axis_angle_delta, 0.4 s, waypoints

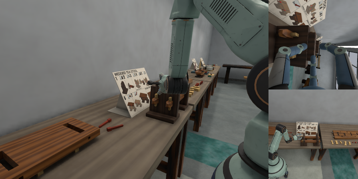R 382 -389 227, 51 -84 -19, -37 -41 83, 40, tips 0 -28 146, 24 14 146, -24 14 146. Base. Camera 90 404 399, 51 -83 -25, -85 -53 4

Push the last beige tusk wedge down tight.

position: -1.2 0.0 -4.2; rotation: 0.14 -0.66 -0.74 24.1; gripper: 3.2; thumb: 0.0 0.4 -0.1; index: -0.5 -0.3 -0.1; middle: 0.4 -0.2 -0.1
